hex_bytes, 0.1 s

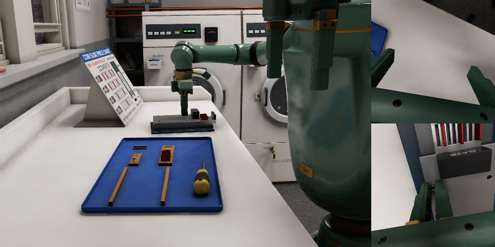R -9 306 1363, 1 100 0, 16 0 -99, 8. L 150 69 532, 0 100 0, 25 0 -97, 110. Base. Camera 355, 0 25 97, 100 2 0

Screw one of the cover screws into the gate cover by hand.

8008008008048027EECAD800800800800800800000800800800
